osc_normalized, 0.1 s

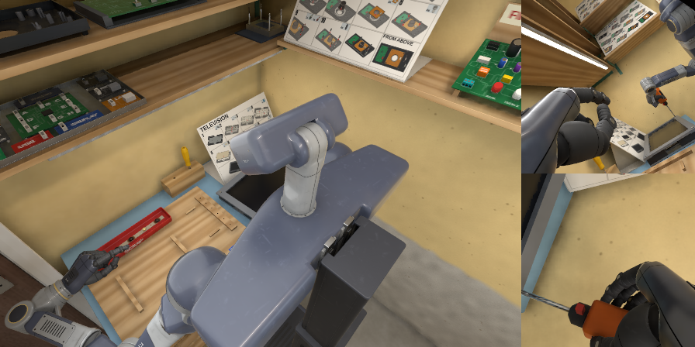R 365 -533 1000, -49 -72 -49, 83 -56 0, 36, tips 13 18 125, 21 69 124, 4 70 124, -13 71 122, -28 85 110. L 430 305 1040, 2 -84 -54, -1 54 -84, 0, tips 32 -78 95, 29 -110 121, 6 -40 64, -10 -38 59, -22 -38 54. Base. Camera -154 294 1828, 49 -49 -72, -72 -70 -1

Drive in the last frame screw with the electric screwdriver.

[-0.002, 0.001, 0.021, 0.004, -0.005, 0.082, 0.56, 0.000, 0.000, 0.000, 0.000, 0.000, 0.000, 0.000, 0.000, 0.000, 0.000, 0.000, 0.000, 0.000, 0.000, 0.000, 0.001, -0.003, 0.001, 0.000, 0.000, 0.000, 1.00, 0.000, 0.000, 0.000, 0.000, 0.000, 0.000, 0.000, 0.000, 0.000, 0.000, 0.000, 0.000, 0.000, 0.000, 0.000, 0.000, 0.000, 0.000]
